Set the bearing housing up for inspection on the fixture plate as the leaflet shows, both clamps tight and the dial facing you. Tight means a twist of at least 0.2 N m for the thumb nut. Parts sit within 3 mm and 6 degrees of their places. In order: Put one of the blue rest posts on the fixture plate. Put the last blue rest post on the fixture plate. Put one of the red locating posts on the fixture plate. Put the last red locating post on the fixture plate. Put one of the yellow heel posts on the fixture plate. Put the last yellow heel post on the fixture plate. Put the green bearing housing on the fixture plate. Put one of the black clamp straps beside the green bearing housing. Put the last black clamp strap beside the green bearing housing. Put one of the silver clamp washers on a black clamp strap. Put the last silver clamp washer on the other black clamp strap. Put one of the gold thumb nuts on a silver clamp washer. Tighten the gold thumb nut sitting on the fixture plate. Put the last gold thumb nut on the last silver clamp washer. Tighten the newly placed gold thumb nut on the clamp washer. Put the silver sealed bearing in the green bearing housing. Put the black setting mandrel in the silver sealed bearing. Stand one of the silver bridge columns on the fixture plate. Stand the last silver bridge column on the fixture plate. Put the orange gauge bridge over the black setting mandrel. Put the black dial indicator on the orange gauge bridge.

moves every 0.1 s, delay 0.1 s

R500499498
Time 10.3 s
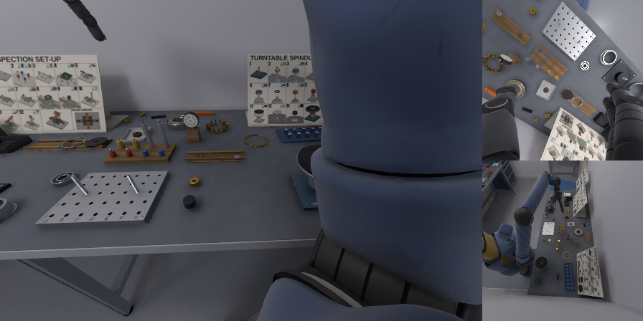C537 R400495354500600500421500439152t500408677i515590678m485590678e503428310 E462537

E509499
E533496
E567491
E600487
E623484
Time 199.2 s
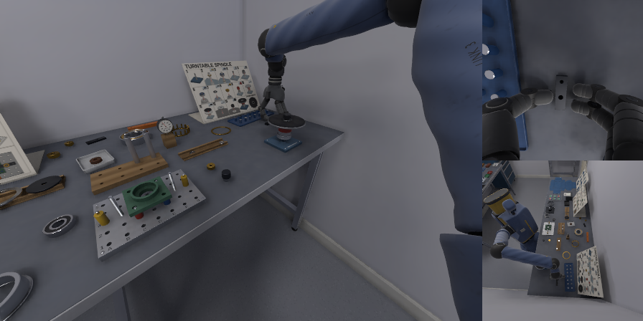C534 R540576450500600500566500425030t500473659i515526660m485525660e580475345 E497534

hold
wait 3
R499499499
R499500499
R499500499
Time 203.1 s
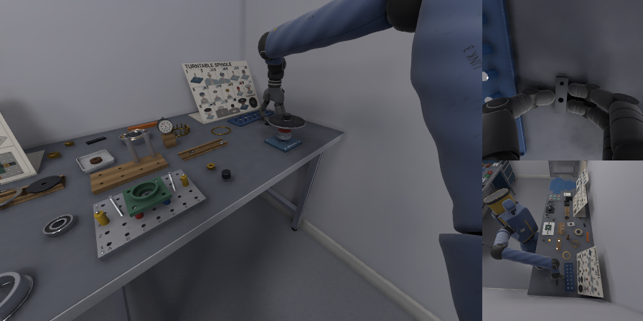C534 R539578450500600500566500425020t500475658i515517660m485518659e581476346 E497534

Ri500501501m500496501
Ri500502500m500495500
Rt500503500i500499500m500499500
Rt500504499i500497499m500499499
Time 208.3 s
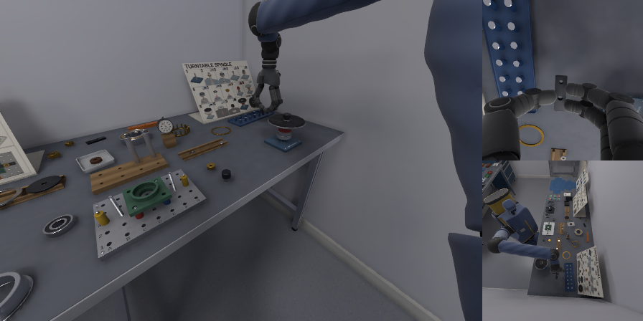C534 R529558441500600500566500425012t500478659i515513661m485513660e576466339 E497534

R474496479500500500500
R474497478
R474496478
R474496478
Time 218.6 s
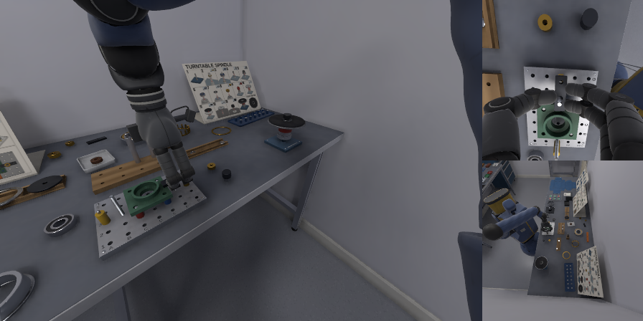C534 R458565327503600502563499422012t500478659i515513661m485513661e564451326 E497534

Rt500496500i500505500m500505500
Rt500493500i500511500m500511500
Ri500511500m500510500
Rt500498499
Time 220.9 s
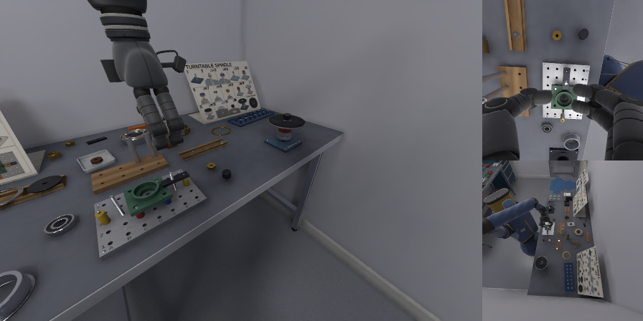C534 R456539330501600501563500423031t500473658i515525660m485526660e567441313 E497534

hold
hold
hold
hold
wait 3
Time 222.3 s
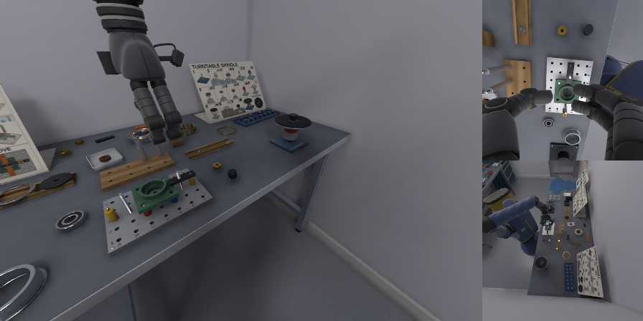C534 R455537331500600500563500423031t500473658i515525660m485526660e568440311 E497534

B497524561
B496527569
B496529573
B497529573
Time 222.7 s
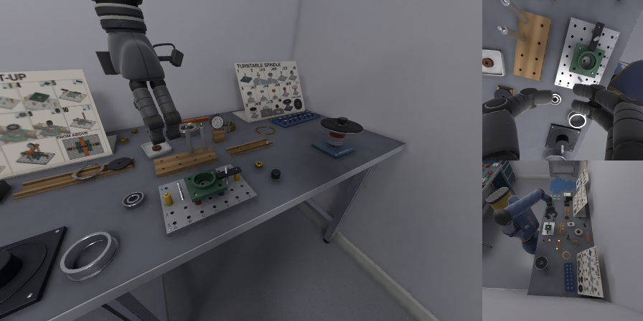C534 R455537330500600500563500423031t500473658i515525660m485526660e566440312 E497534

B497528570
B497525563
B497521553
B498516541
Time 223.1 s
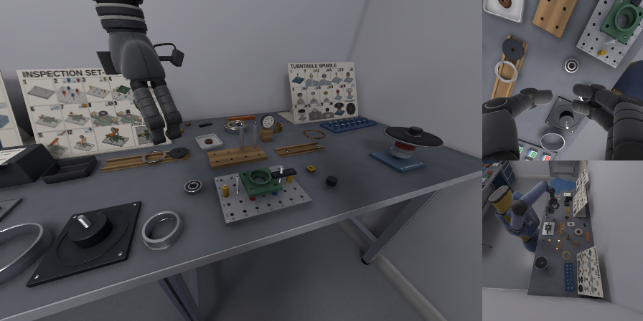C534 R455537330501600500563500423031t500473658i515525660m485526660e570440310 E497534

B499510525
hold
hold
hold
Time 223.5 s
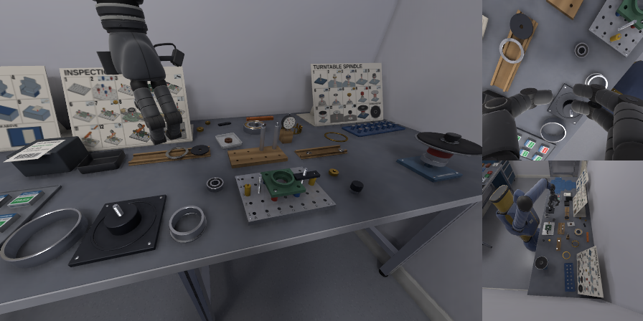C534 R456537331501600500563500422031t500473658i515525660m485526660e566440312 E497534

hold
hold
hold
hold
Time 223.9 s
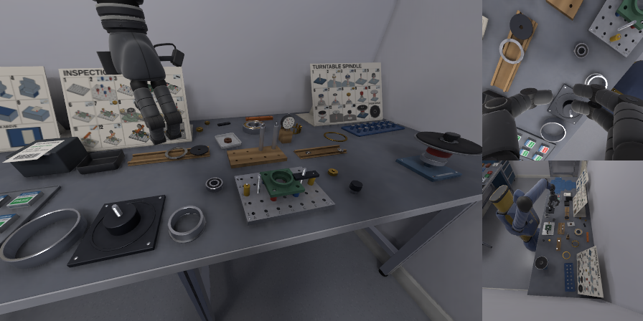C534 R455537331501600500563500423031t500473658i515525660m485526660e566440312 E497534

hold
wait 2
R503500506
R507500514
R510501522500501500500
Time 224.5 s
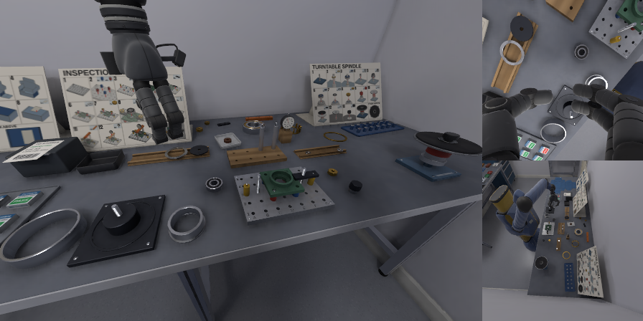C534 R456537332501600501563500423031t500473658i515525660m485526660e567440312 E497534

R511502527
R512502532500501500500
R514501536
R515502539501502499500e504502503
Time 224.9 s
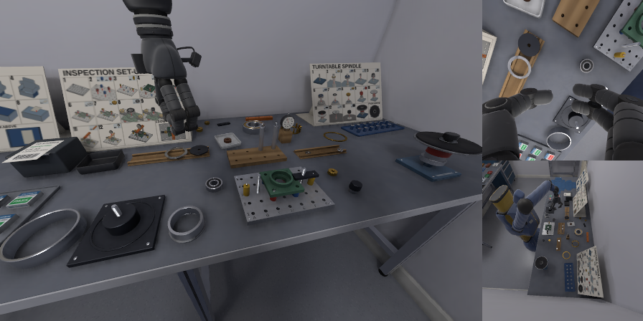C534 R462538345500600500562500422031t500473658i515525660m485526660e570442314 E497534

R515502540501502499500
R515502540501502500500
R515502541501502500500
R516502541501502500500e498502502
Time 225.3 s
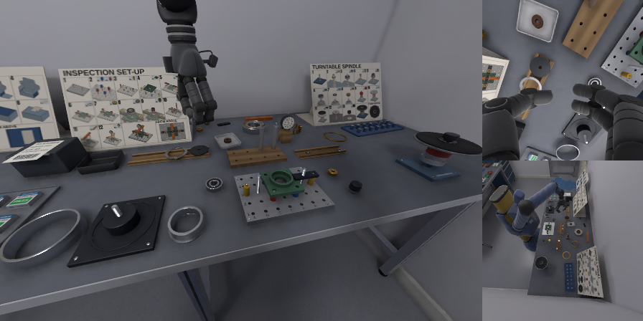C534 R469540362500600499560499420031t500473658i515525660m485526660e571444316 E497534

R515502540501502499500e492494492
R514502540501502499500
R513502540502502500500e492501503
R513505542501502500500
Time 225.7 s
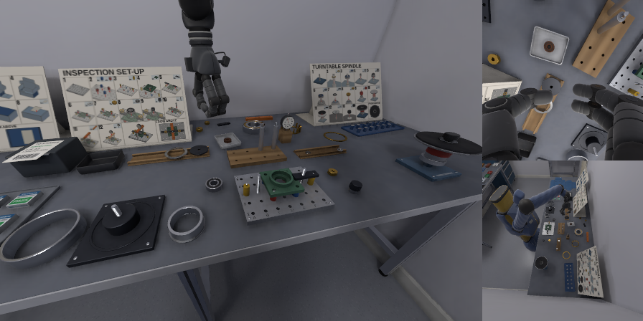C534 R476541380501600499558499418031t500473658i515525660m485526660e569443316 E497534

R512504542501502500500
R508505543501502500500
R505506543502503500500
R501508543
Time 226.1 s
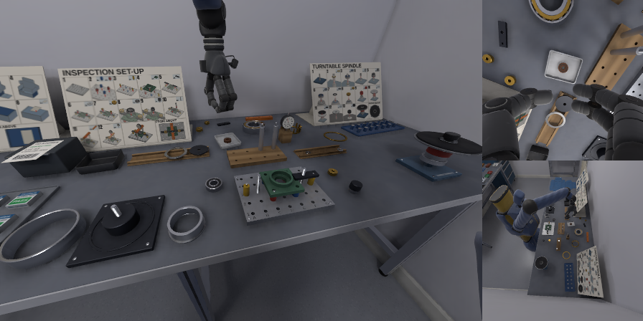C534 R481544398500600499555499417031t500473658i515525660m485526660e565446320 E497534

R498509542501502499500
R495510541501502499500
R495510542501502500500
R496510542501502500500
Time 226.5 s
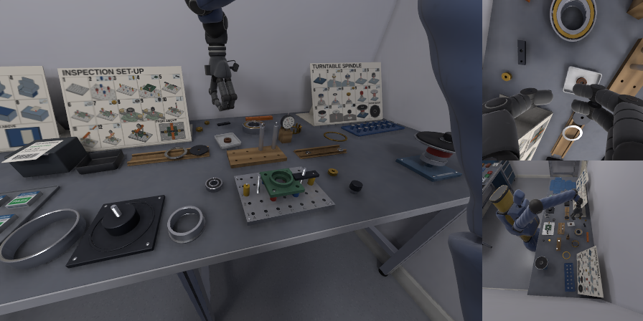C534 R481548416501600499552499415031t500473658i515525660m485526660e555452328 E497534

R495510541501502500500
R494511540502502500500
R494511539502502500500
R495513535
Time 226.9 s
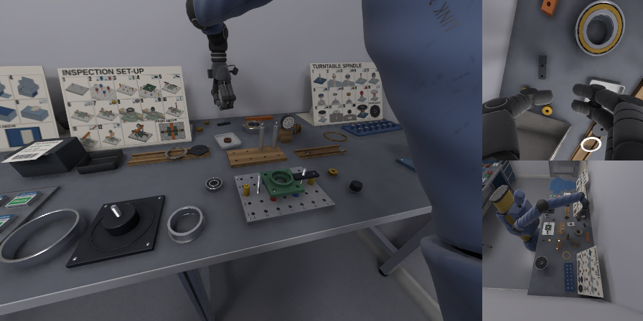C534 R480553434500600499550499413031t500473658i515525660m485526660e542461335 E497534

R495516530501501500500
R496520522501501500500
R498522514
R499520506
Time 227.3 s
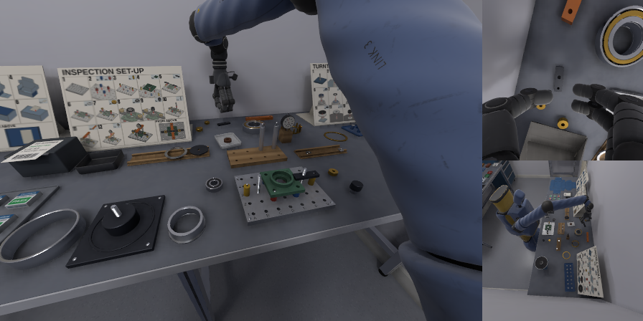C534 R478561446500600499549499413031t500473658i515525660m485526660e532471342 E497534

R499516502501501500500
R498512499
R499509499
hold
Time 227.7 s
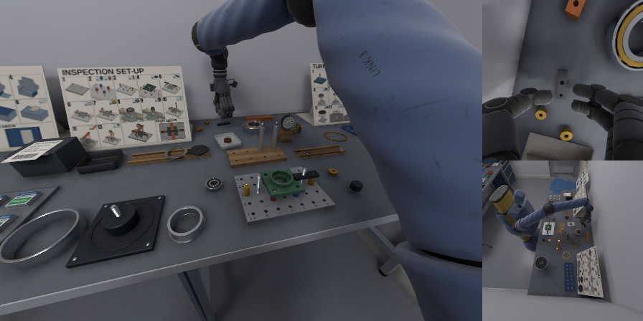C534 R478568447500600500548500412031t500473658i515525660m485526660e533474345 E497534

R499500499
hold
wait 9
R498499499
hold
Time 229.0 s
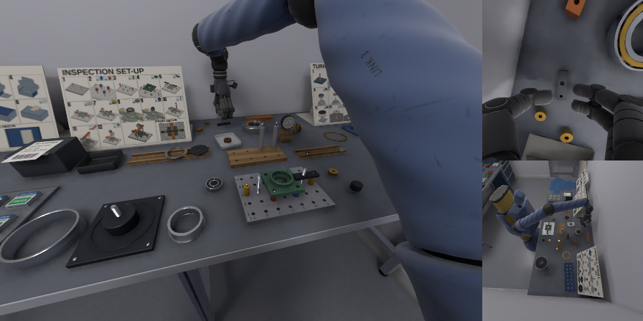C534 R478568447500600500548500412031t500473658i515525660m485526660e534475346 E497534

R499500499
R501503499
R501505499
R500507499
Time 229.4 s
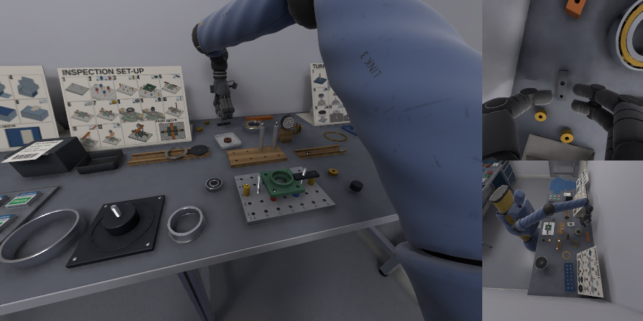C534 R478569447500600500548500412031t500473658i515525660m485526660e534475346 E497534

R500507498500501499500
R500507498
R500506498
R501506499
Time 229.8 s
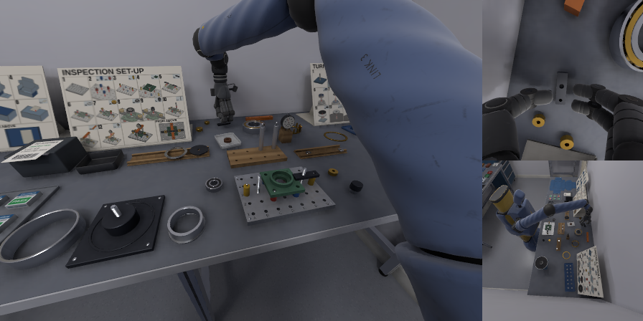C534 R478572447501600500547499412031t500473658i515525660m485526660e535476347 E497534

R501506499500501500500
R500506500
R500504500
hold
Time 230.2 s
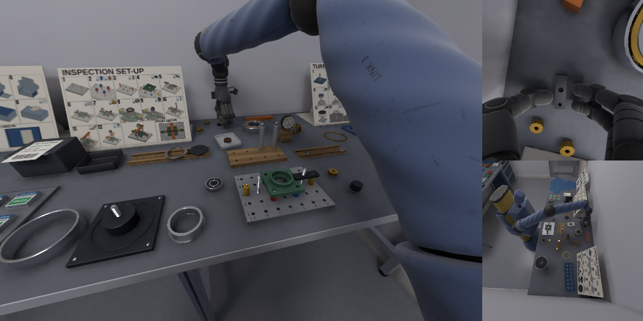C534 R479575447501600500546499411031t500473658i515525660m485526660e536478348 E497534

hold
hold
hold
R499500499
hold
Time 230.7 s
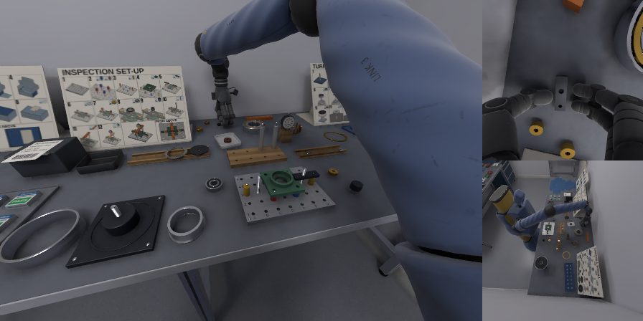C534 R479576447501600500546499411031t500473658i515525660m485526660e537478348 E497534

R499500499
R499500499
R499501499
hold
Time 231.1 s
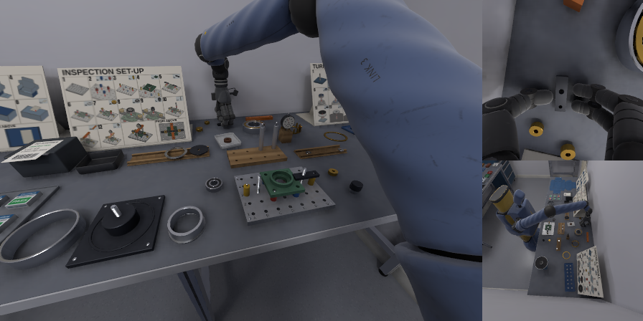C534 R479577447501600500546499411031t500473658i515525660m485526660e537478348 E497534

R499501499
hold
R499501499
hold
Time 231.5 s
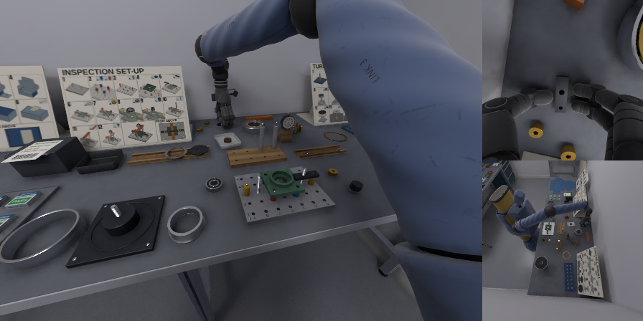C534 R479578447501600500546499411030t500473658i515525660m485526660e537479349 E497534

R500501498
R499499499
Rm500500501
hold
hold
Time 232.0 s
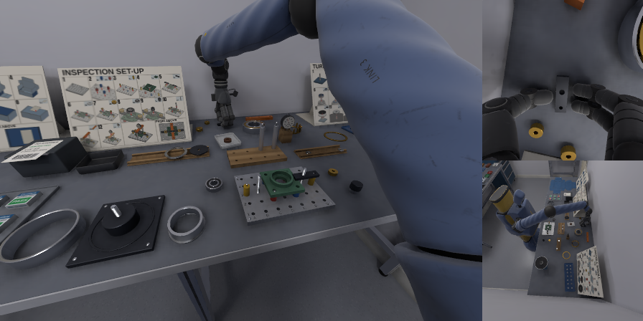C534 R479578447501600500546499411030t500473658i515525660m485526660e537479349 E497534

hold
R499499499
R498499498t500505500i500496500m500495500
hold
R499500499i500496500m500495500
Rt500503500i500496500m500495500
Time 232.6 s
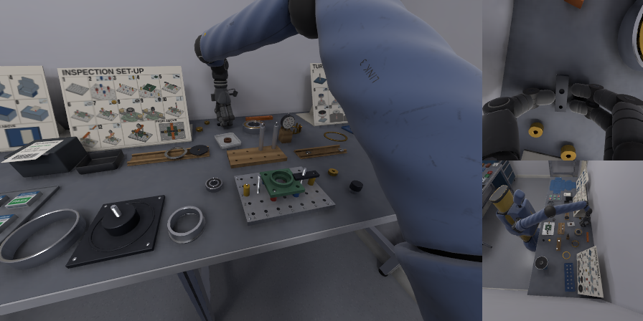C534 R478578447501600500546499411024t500476658i515523660m485522660e537479349 E497534

Ri500496500m500495500
Rt500503500i500496500m500495500
Rt500498500i500496500m500495500
Ri500496500m500501500
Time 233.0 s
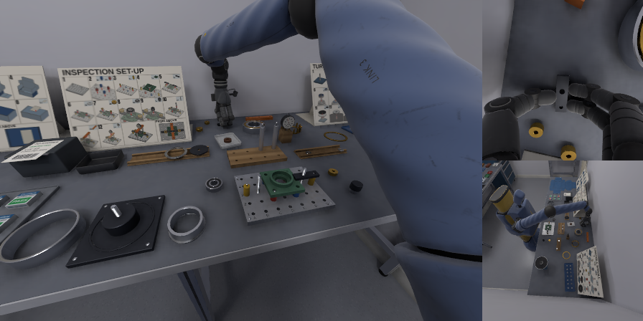C534 R478578447501600500546499411017t500479658i515518660m485517660e537479349 E497534

Rt500501500i500501500m500499500
Rt500504499i500500499m500499499
Rt500505498i500500499m500498499
Rt500504499i500498499
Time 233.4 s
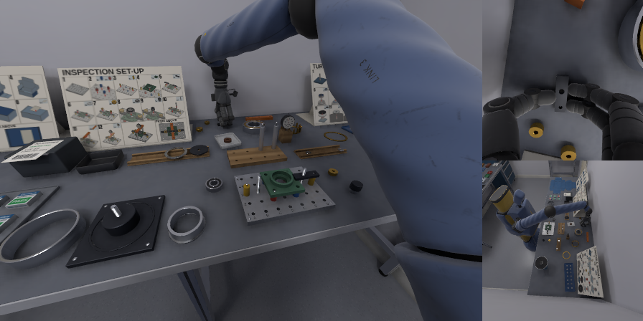C534 R478578447501600500546499411016t500478658i515517659m485517660e537479349 E497534

Rm500497499
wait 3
R500498498
R500495498
R499492499
R499490499i500498500
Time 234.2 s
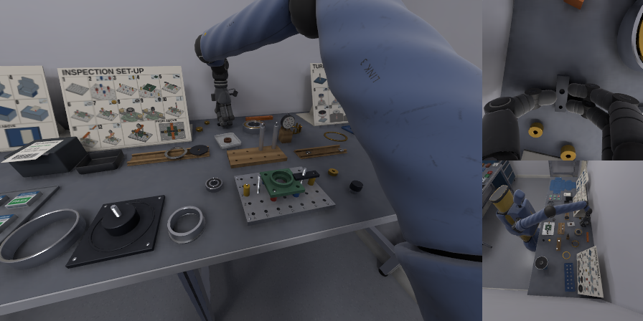C534 R479577447501600500546499411015t500479658i515517659m485516660e537478348 E497534

R499489499t500503499i500498500m500498500
R499488499i500498500
R499488499t500503499i500498500m500497499
R500490499t500503499i500498500m500496499
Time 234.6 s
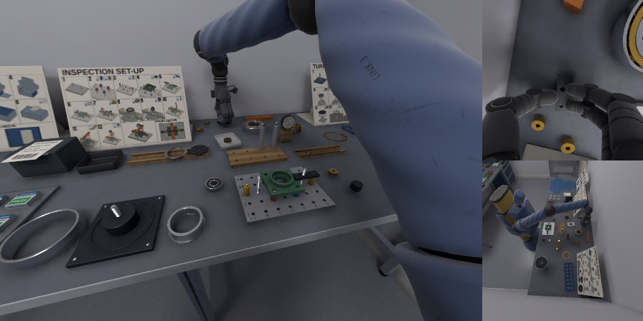C534 R479574447501600500546499411012t500481658i515515659m485516660e535477347 E497534

R500494499m500495498
Rt500503499
Ri500499500m500494498
Rt500504499
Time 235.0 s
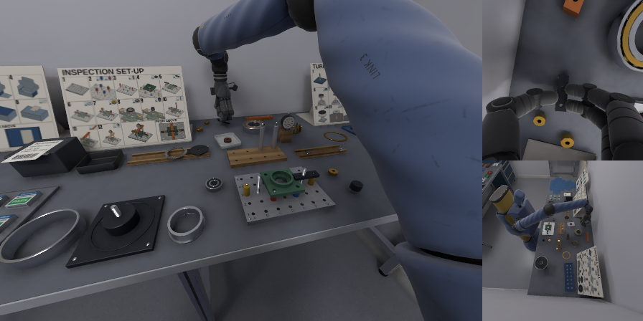C534 R479571447501600500546499411011t500481658i515513659m485516661e534476346 E497534

Ri500499500
hold
R500498499
R501498499
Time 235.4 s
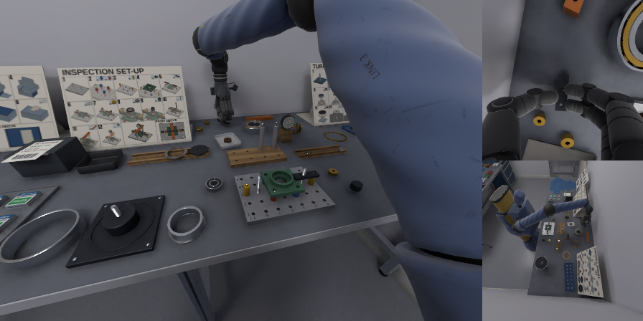C534 R479571447501600500546499411010t500482659i515512659m485516661e534476346 E497534

hold
hold
hold
hold
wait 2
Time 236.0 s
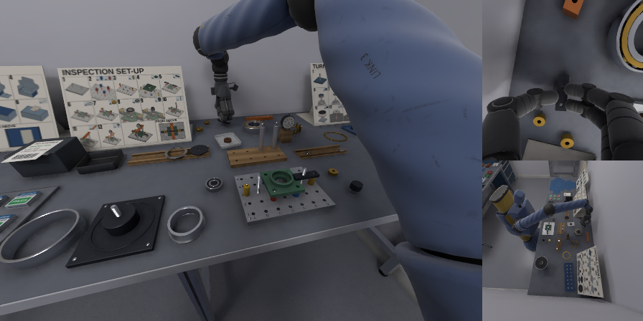C534 R479571447501600500546499411010t500482659i515512659m485516661e535476346 E497534

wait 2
R499500499
R499501499
R499502499
R499502499
R499503499
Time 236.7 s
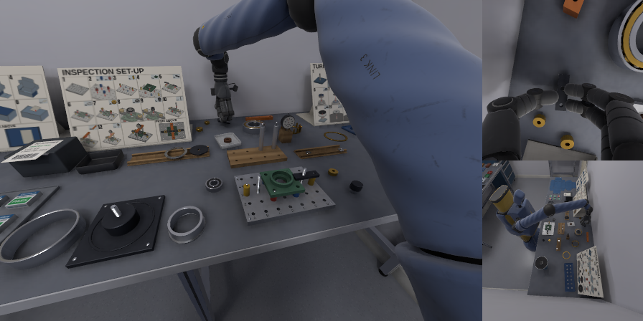C534 R479572447501600500546499411010t500482659i515512659m485516661e535476347 E497534

R499503499i500499500m500493496
R500502499t500503498m500496498
R500501499t500502499i500498500m500498500
R499498499t500504501i500496501m500497502
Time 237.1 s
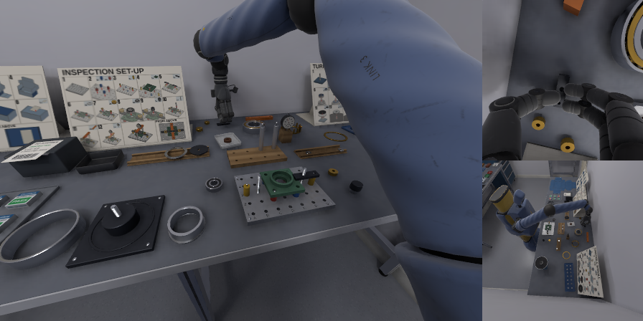C534 R479573447501600500546499411003t500485657i515511659m485510658e535477347 E497534

hold
Rt500504501i500496501
Rt500501500i500501500m500499500
Rt500501499i500499499m500498499
